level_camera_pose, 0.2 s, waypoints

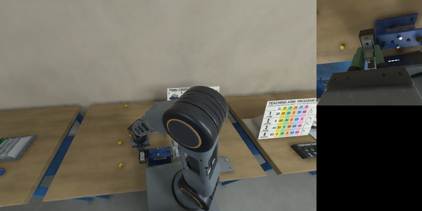R -95 615 260, 0 100 -1, 99 0 12, 27. Base. Head -10 46. Camera 763, 0 72 69, 100 0 0
R476654315500600499599500512027 B500500500 E500500

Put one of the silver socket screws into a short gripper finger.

R476651315500600499599500512034 E501500
